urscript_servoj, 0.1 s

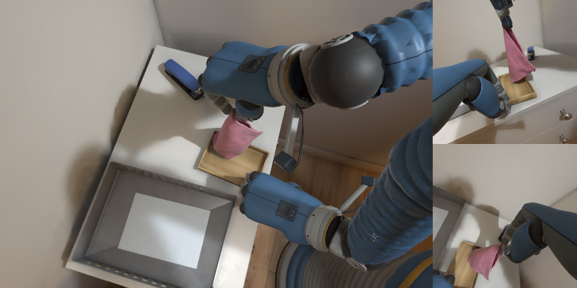R joints 109 -7 72 77 -104 -60 65, 688 252 231, 4 -10 -99, 90 44 -1, 0, tips 25 63 197, 31 89 199, 11 72 102, -18 69 91. L joints 120 -11 12 136 40 68 27, 538 251 31, 32 -4 -95, -72 -66 -21, 0, tips 26 -62 198, 30 -88 200, 11 -72 102, -19 -69 90. Torso joints 304. Camera 469 417 817, 27 -15 -95, -49 -87 0
servoj([1.8971, -0.1303, 1.2543, 1.3477, -1.8169, -1.0536, 1.1343]) # right
rq_move(255) # right
set_thumb([0.025, 0.063, 0.197]) # right
set_index([0.031, 0.089, 0.199]) # right
set_middle([0.011, 0.072, 0.102]) # right
set_ring([-0.018, 0.069, 0.091]) # right
servoj([2.0860, -0.1910, 0.2101, 2.3741, 0.6979, 1.1805, 0.4649]) # left
rq_move(255) # left
set_thumb([0.026, -0.062, 0.198]) # left
set_index([0.030, -0.088, 0.200]) # left
set_middle([0.011, -0.072, 0.102]) # left
set_ring([-0.019, -0.069, 0.090]) # left
set_torso([0.304])

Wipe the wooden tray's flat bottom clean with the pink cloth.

servoj([1.8684, -0.1668, 1.2662, 1.2702, -1.8151, -1.0567, 1.0925]) # right
set_thumb([0.028, 0.072, 0.194]) # right
set_index([0.032, 0.081, 0.196]) # right
set_ring([-0.018, 0.069, 0.090]) # right
servoj([2.0832, -0.1916, 0.2091, 2.3729, 0.6970, 1.1827, 0.4661]) # left
set_thumb([0.027, -0.071, 0.195]) # left
set_index([0.031, -0.080, 0.198]) # left
set_middle([0.011, -0.072, 0.101]) # left
set_torso([0.305])
